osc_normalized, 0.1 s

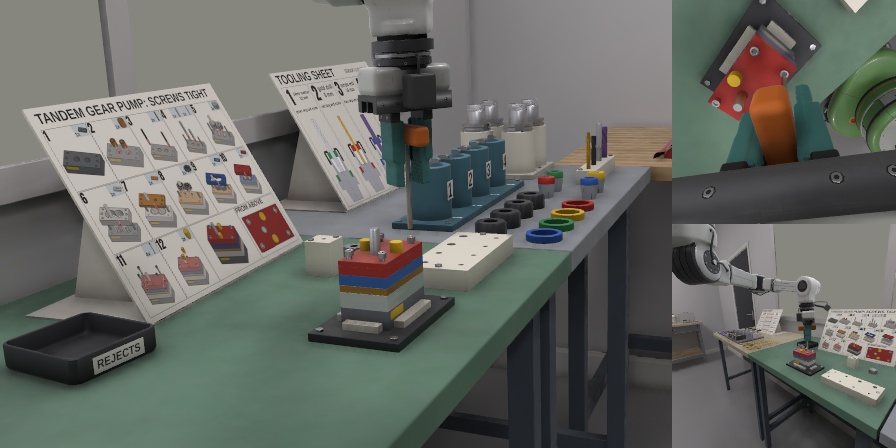R 622 -261 1009, 0 0 -100, -88 -47 0, 21. Base. Camera 612 724 1169, 10 -97 -21, -99 -8 -6

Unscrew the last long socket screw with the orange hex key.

[-0.002, 0.000, -0.030, 0.000, 0.000, 0.000, 1.00, 0.000, 0.000, 0.000]
